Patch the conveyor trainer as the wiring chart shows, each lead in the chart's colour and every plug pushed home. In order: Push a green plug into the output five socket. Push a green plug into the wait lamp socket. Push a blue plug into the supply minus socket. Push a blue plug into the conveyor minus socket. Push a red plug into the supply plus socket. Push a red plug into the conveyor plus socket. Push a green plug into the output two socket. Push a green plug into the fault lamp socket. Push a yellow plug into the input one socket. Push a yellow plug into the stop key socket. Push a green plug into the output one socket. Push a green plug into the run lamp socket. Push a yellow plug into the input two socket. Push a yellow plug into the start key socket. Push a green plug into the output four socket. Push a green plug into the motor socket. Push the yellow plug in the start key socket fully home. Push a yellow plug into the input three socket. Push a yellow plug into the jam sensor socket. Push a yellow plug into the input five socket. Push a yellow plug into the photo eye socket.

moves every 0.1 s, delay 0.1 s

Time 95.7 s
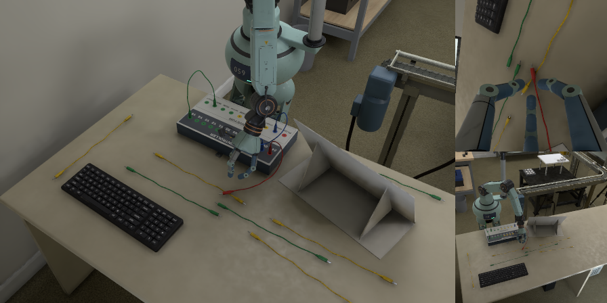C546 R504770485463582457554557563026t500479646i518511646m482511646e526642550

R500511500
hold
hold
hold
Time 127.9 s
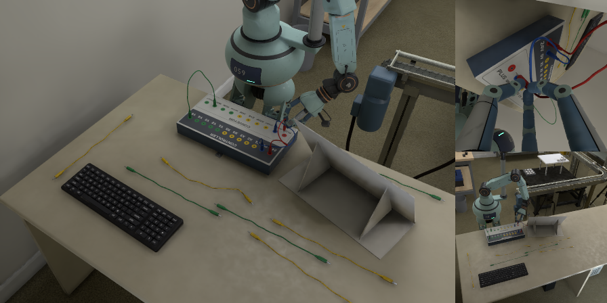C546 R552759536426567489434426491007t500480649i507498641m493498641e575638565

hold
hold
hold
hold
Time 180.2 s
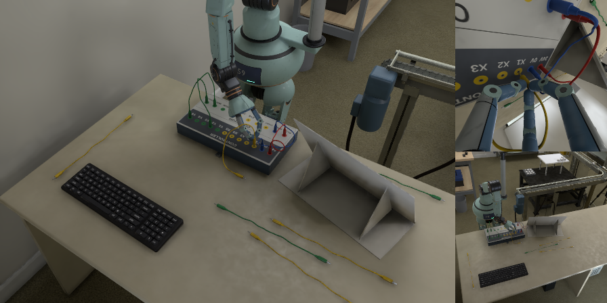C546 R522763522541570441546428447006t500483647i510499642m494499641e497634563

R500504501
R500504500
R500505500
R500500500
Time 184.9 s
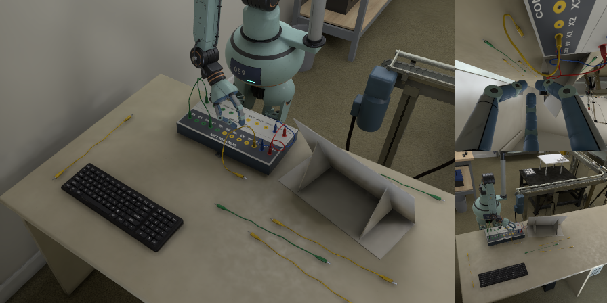C546 R508742517545563437589471534016t500484647i514508647m486508646e494620577

R491501490487482516500
R491502490487482516500
R492504490488482516500
R492506491488481516500
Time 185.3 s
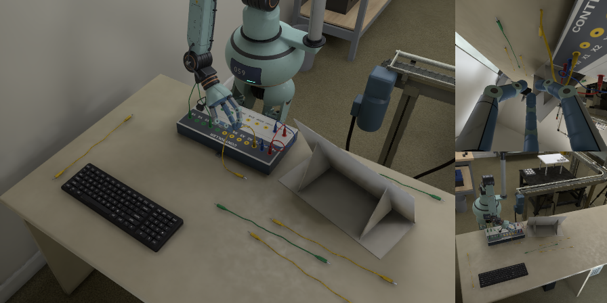C546 R504743512548562438577504563016t500484647i514508647m486508646e491624575

R492508492488481516500
R493510493488481515500
R494510493488480515500
R495511494488481515500
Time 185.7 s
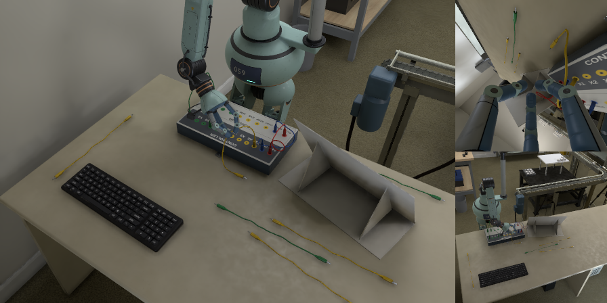C546 R501747509551563441551532579016t500484647i514508647m486508646e488628573

R496512495488481514500
R497513496488480514500
R497514496487480514500
R498514496487479514500
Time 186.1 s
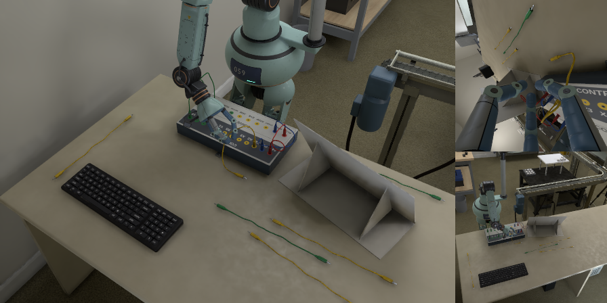C546 R499753507555563445517555581016t500484647i514508647m486508646e486634569

R498515497488480513500
R499515498488480513500
R499516498487479513500
R499518498487479513500
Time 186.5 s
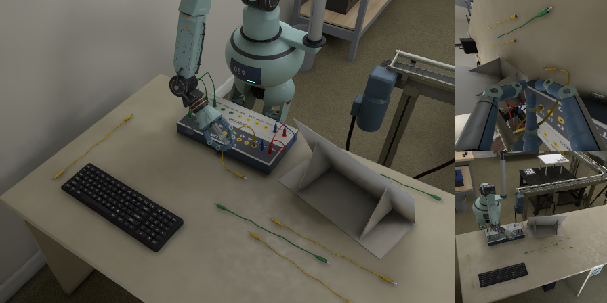C546 R499758506558565450485568572016t500484647i514508647m486508646e484639567

R498520498487479512500
R498521498487479511500
R498522498489482510500
R499522498491486508500
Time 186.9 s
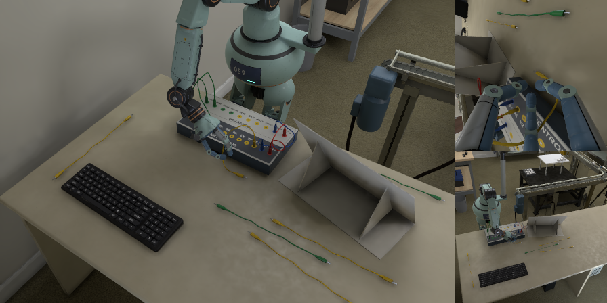C546 R498767505561566457453574547016t500484647i514508647m486508646e482647563

R499520499495492504500
R498518499498497502500
R498512499
R500505500500500500500
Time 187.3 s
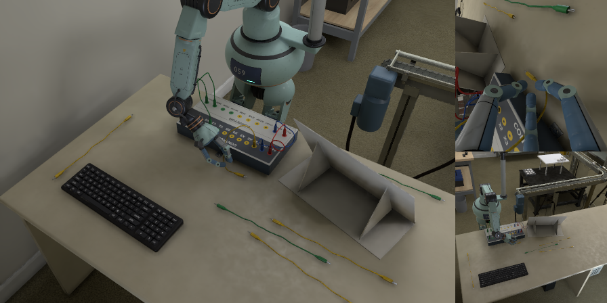C546 R497775505562567459444574537016t500484647i514508647m486508646e480655561

hold
hold
R503503498500497500500
R507506495500494500500
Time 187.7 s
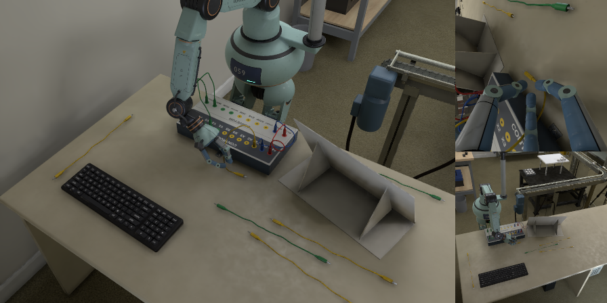C546 R497776505562567459444574537016t500484647i514508647m486508646e480656560

R512509493500492500500
R514511492500491500500
R513512493500494500500
R511511495
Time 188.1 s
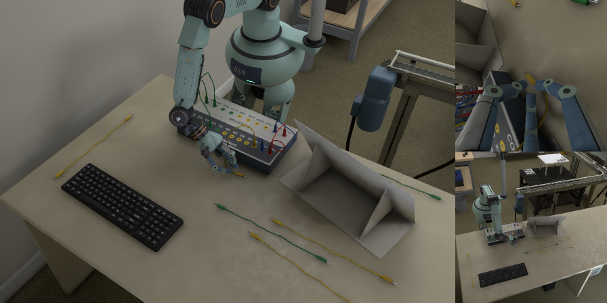C546 R503780502566567467440574530016t500484647i514508647m486508646e482661557

R506510497
R502510499
R500510500
R500511501
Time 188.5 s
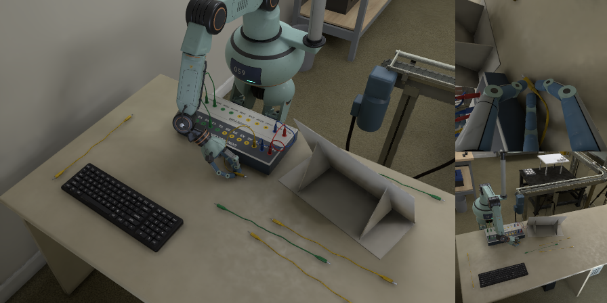C546 R505785501567567467440574529015t500484647i514507646m486507646e484666555

R501512501
R502512500
R503510499i501509502m498506503
R503509499i502512503m499512504
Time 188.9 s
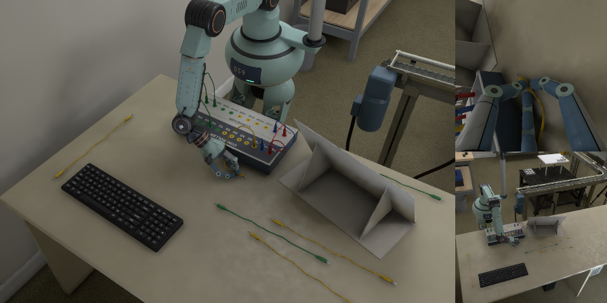C546 R504787501567567467440574529012t500484647i513499644m487499643e483668555

Ri502514504m498514505
Ri503516505m498516505
Ri503517506m497517506
Ri486501496m514501496
Ri480497488m520497488
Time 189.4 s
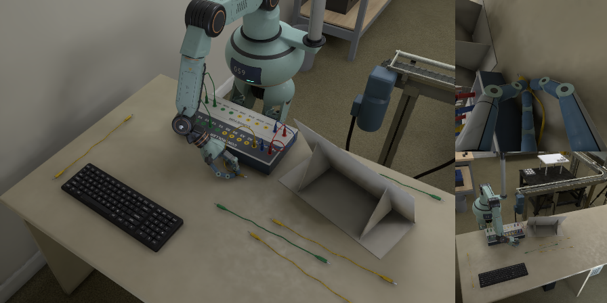C546 R504786501567567467440575529012t500484647i513499644m487499644e483669555

hold
Ri485498490m517499490
Ri485499490
Rt500502499
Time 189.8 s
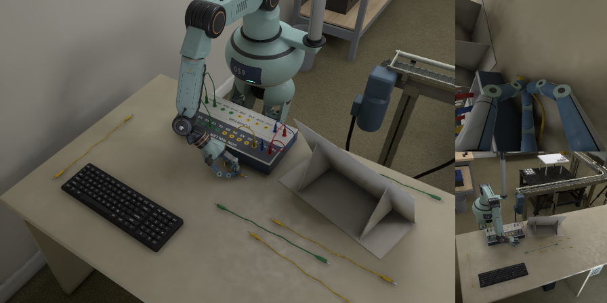C546 R504787501567567467440575529007t500482646i506496640m491496641e483669555

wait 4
R502492499501501500500
R502480499503502499500
R500472501509508496500
R498473506516514493500
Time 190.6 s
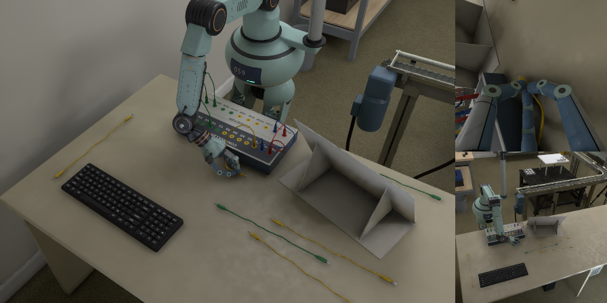C546 R505782501567567468442574534006t500483646i507498640m491498641e484662556

R497478508519517492500
R497482508520518492500
R497485509520517492500
R496487509520517492500
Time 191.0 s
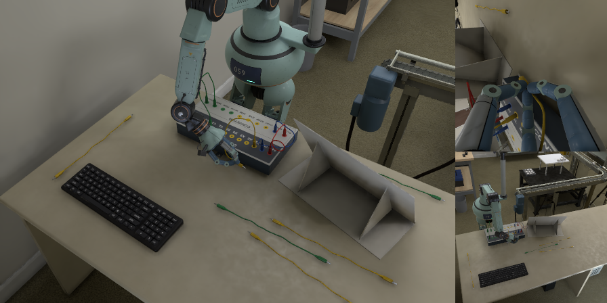C546 R504773504566568469463565566006t500483646i507498640m491498641e484654559

R496489509520517492500
R497489509520518492500
R497490510520518493500
R496490510520518493500
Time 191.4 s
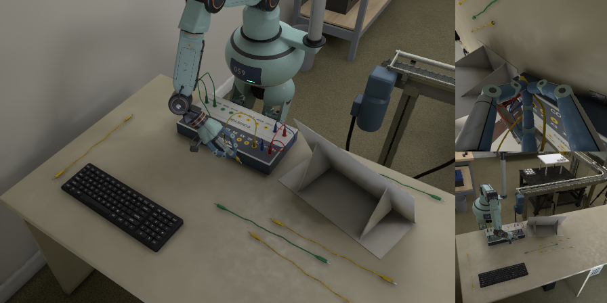C546 R502768508567569471487548587006t500483646i507498640m491498641e484650561

R496491509520517493500
R496491509520517493500
R497491509520518493500
R498492510520518493500
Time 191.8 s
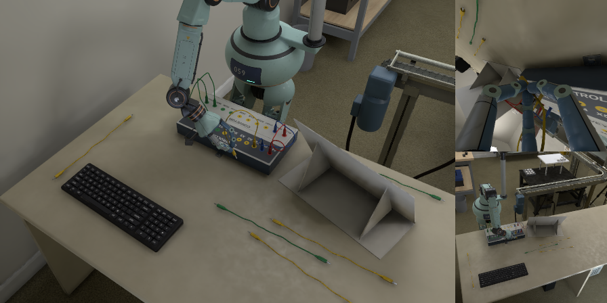C546 R500764512567570474520516597006t500483646i507498640m491498641e483645564

R497491510520518494500
R496492510520518494500
R496492510520518494500
R497492510520518494500
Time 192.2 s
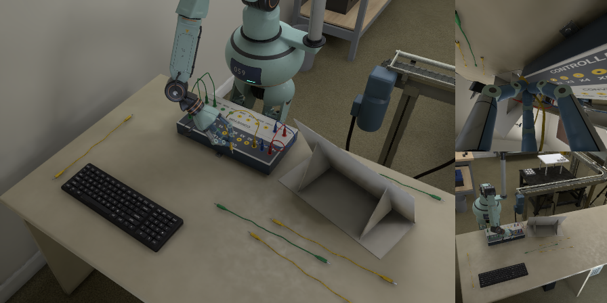C546 R499760516566571477543489589006t500483646i507498640m491498641e483642566

R497491510520518495500
R497491510520518495500
R497492511519518495500
R496491511520519495500
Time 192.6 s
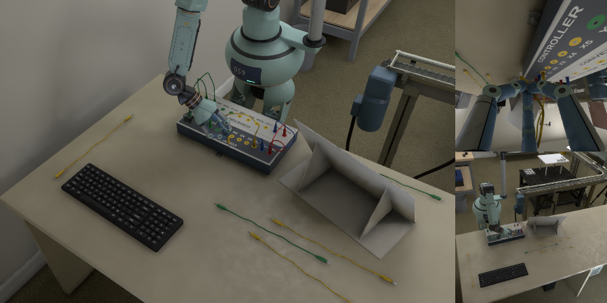C546 R498757521566572479563461567006t500483646i507498640m491498641e483638569

R496490511520519495500
R496490512520519495500
R496490513519519496500
R497489514519519496500
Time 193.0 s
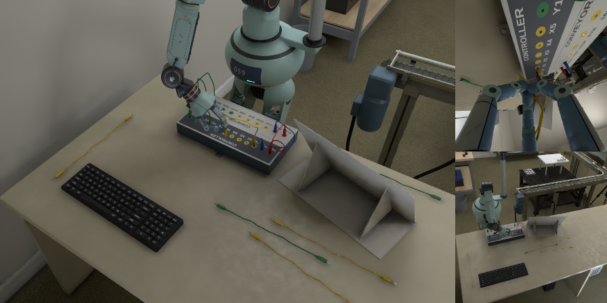C546 R496752526566573481574441532006t500483646i507498640m491498641e483633572

R496487515519519496500
R498487517518519496500
R507488521515515497500
R520491525510510498500
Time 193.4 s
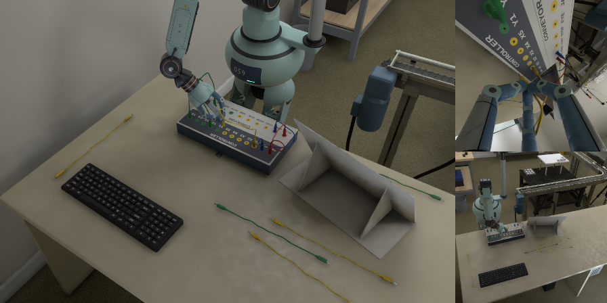C546 R495747533565574482574433492006t500483646i507498640m491498641e484627577

R535495528505505499500
R545499530
R548507530
R546515526
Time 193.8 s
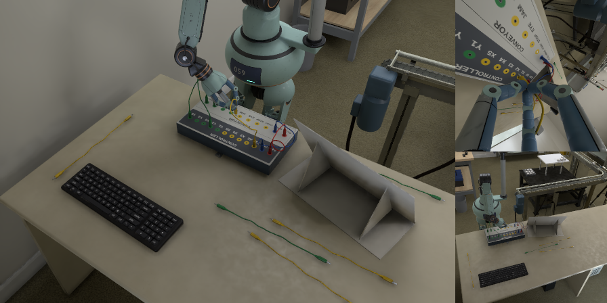C546 R508745545564575483571433479006t500483646i507498640m491498641e490619581

R535524517
R523529508
R513526502
R508518500
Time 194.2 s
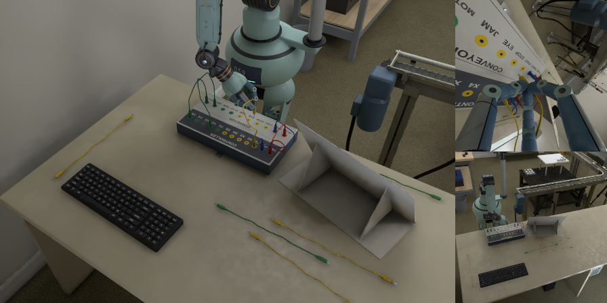C546 R524755552565574483571433479006t500483646i507498640m491498641e492623575

R504509500
R501503500
hold
hold
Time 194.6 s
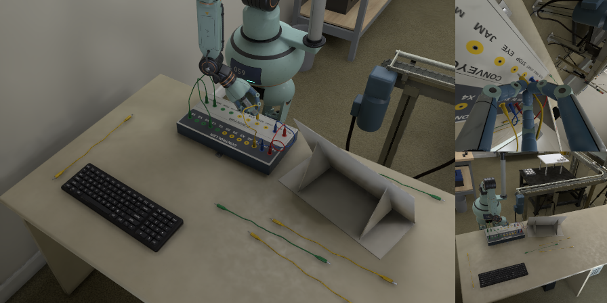C546 R526759552565574483571433479006t500483646i507498640m491498641e491627571

R500501500501500501500
R500502500
R501503500501500502500
R501505500501500502500
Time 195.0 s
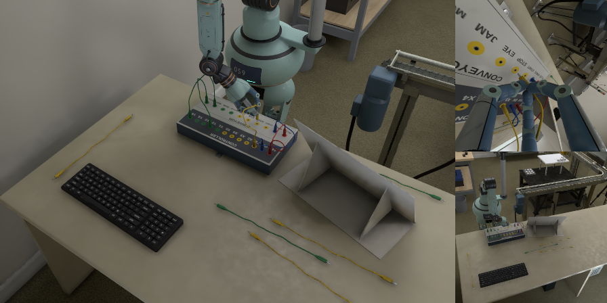C546 R526760552564575484572434478006t500483646i507498640m491498641e491627571

R501505500501500502500
R500504500
R500504500
R500504500
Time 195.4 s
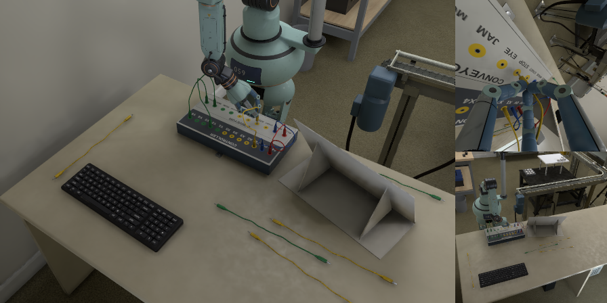C546 R526762552562577485574436478006t500483646i507498640m491498641e492628570

R500504500
R500503500
R499503500
R499504501
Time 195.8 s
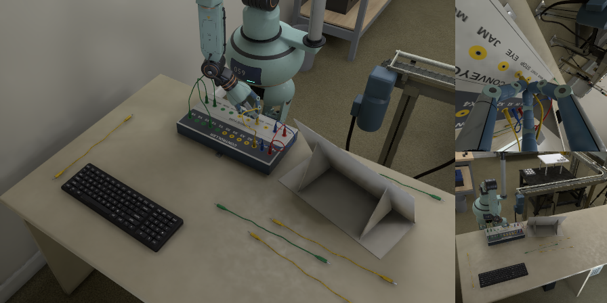C546 R526764552562577485573436478006t500483646i507498641m491498641e492630569

R499504501
R500504500
R501499500
hold
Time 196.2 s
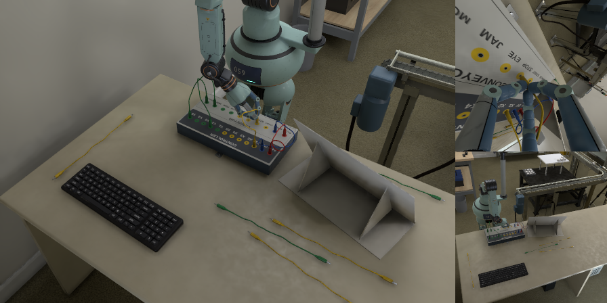C546 R526765552562577484573436478005t500484646i507499641m492498642e491631569

Ri484497489
Ri483497489m517498490
Ri482497488m518497489
hold
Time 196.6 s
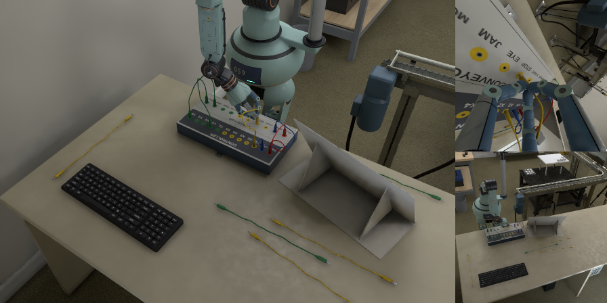C546 R526764552562577485574436478005t500484646i507498641m492498641e491630569

R500501500
R499503500
R499505500
R500506500
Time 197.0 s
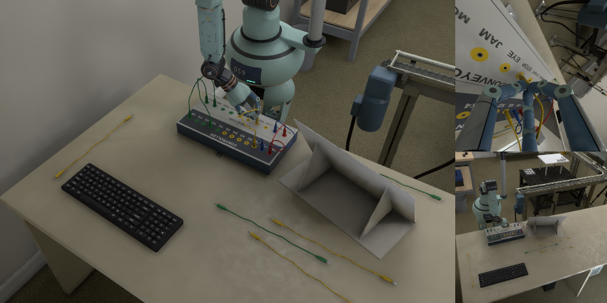C546 R526765552562577484573436478005t500484646i507499641m492498641e491631569

R500506500
R500507501
R500508501
R500509500i481494487m517494489
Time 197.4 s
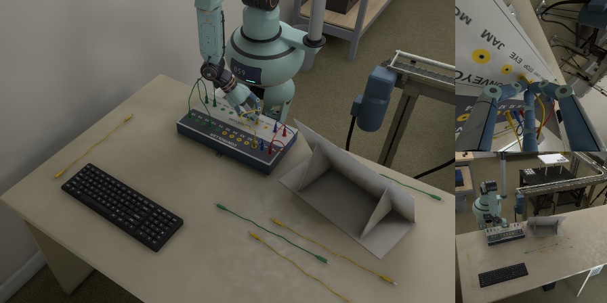C546 R526766552562577484573436478005t500484646i508500641m492500641e490633568

R500507500
Ri481495487m517495489
hold
R501506500
hold
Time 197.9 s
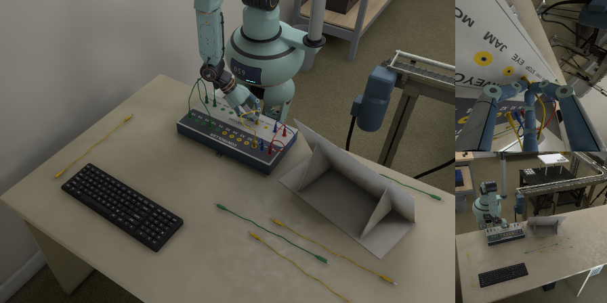C546 R526767552563576484573435478005t500484646i508502641m492501641e490633568

R501504500t500500501i507507506m493507506
R501502500i508508506m492509506
R501500500i509509507m490510507
Ri507507504
R500498500i501501500m499500500
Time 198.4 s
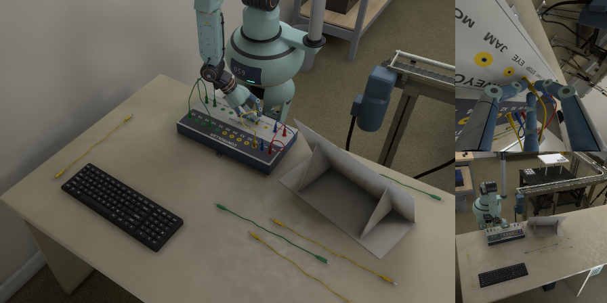C546 R526767552562577484573436478019t500484647i515509648m485510648e490633568

R500496500i498498499m502498499
R498493500
R495490501i498498499m502498499
R491486503m501499499
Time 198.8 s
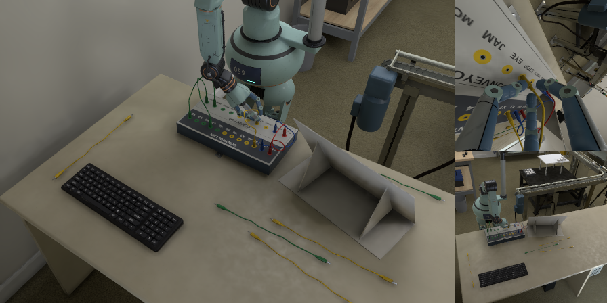C546 R525765552562577485574436478018t500484647i515509647m485509647e490631569

R487480503
R488473502501501501500
R494469501501503503500
R498465498502506508500
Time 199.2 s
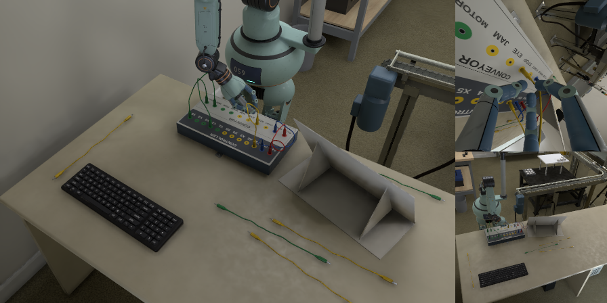C546 R521756553561577484574437477016t500484647i514508647m486508646e491623576

R496461492504510513500
R494465487505512515500
R491474483506511514500
R489482481506509512500
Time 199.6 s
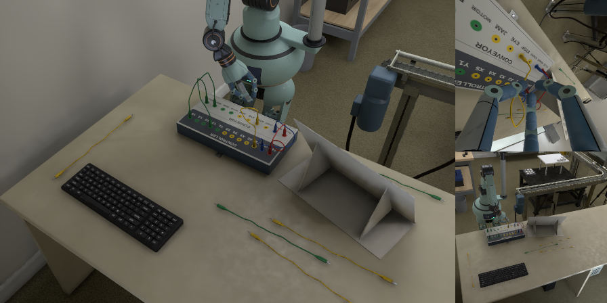C546 R518741551545587481579451464016t500484647i514508647m486508646e505606590

R488485480505508510500
R494488480504509507500
R504492480503509502500
R518497483501510495500
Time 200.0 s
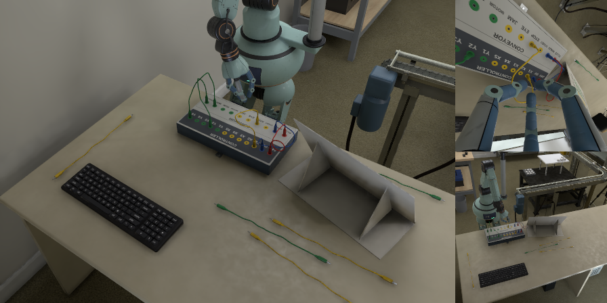C546 R514734542529594483580466450016t500484647i514508647m486508646e513602594

R532504487500513489500
R539508491499515486500
R539508492499516486500
R535507493499517487500
